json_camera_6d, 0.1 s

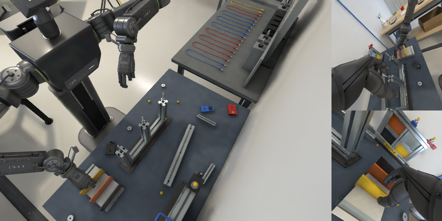R -351 323 809, -3 51 86, 83 49 -27, 37, tips 12 14 105, 20 64 106, 6 63 106, -8 34 55, -18 33 50. L -167 -132 739, -2 51 86, 7 -86 51, 54, tips 13 -6 105, 20 -73 105, 6 -73 105, -9 -34 55, -18 -33 50. Base. Camera 965, 2 -51 -86
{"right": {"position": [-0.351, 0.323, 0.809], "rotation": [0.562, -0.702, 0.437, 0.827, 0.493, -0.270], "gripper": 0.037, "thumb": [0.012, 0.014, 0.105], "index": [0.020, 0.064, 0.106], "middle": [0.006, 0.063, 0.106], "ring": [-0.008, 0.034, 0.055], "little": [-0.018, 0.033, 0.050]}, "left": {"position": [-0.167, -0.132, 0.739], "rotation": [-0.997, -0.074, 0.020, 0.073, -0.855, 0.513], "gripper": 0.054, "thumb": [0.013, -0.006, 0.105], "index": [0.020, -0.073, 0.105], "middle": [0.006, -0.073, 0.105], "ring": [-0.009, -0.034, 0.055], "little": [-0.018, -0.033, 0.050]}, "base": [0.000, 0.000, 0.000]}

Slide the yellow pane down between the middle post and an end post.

{"right": {"position": [-0.351, 0.332, 0.825], "rotation": [0.562, -0.703, 0.437, 0.827, 0.493, -0.271], "gripper": 0.022, "thumb": [0.012, 0.023, 0.105], "index": [0.020, 0.058, 0.106], "middle": [0.006, 0.057, 0.106], "ring": [-0.008, 0.034, 0.055], "little": [-0.018, 0.033, 0.049]}, "left": {"position": [-0.167, -0.132, 0.739], "rotation": [-0.997, -0.074, 0.020, 0.073, -0.856, 0.512], "gripper": 0.054, "thumb": [0.012, -0.005, 0.105], "index": [0.020, -0.072, 0.105], "middle": [0.006, -0.072, 0.105], "ring": [-0.009, -0.034, 0.055], "little": [-0.018, -0.033, 0.050]}, "base": [0.000, 0.000, 0.000]}
